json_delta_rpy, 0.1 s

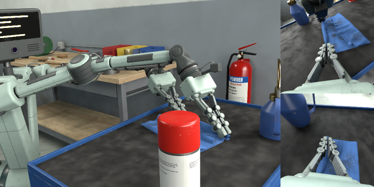R 805 -505 22, 34 -58 -74, -87 -50 0, 3. L 723 -330 20, 32 -80 -51, -93 -37 0, 3. Camera 576 -1196 331, 3 96 -27, 100 -4 -6

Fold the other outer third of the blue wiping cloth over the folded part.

{"right": {"position": {"x": -1.0, "y": -0.4, "z": 5.5}, "grip": 0.00}, "left": {"position": {"x": -1.7, "y": -0.7, "z": 5.7}, "rotation": {"roll": 0.1, "pitch": 0.1, "yaw": 0.2}, "grip": 0.05}}
